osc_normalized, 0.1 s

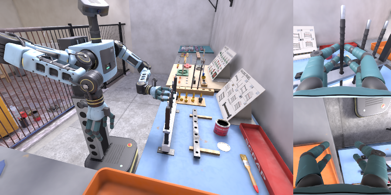R 272 -459 222, 0 0 -100, 18 98 0, 59, tips 19 -38 131, 19 37 131, -19 37 131, -19 -37 131. L 536 -122 233, 92 -40 -1, -40 -92 2, 7, tips 19 12 130, 19 -12 131, -19 -12 131, -19 11 132. Base. Camera 557 -865 618, -20 86 -47, 98 21 -3

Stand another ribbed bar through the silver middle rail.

[0.000, 0.000, 0.000, 0.000, 0.000, 0.000, -0.06, 0.000, 0.000, 0.000, 0.000, 0.000, 0.000, 0.000, 0.000, 0.000, 0.000, 0.000, 0.000, -0.001, -0.001, -0.005, 0.000, 0.000, 0.000, 1.00, 0.000, 0.000, 0.000, 0.000, 0.000, 0.000, 0.000, 0.000, 0.000, 0.000, 0.000, 0.000, 0.000, 0.000, 0.000]
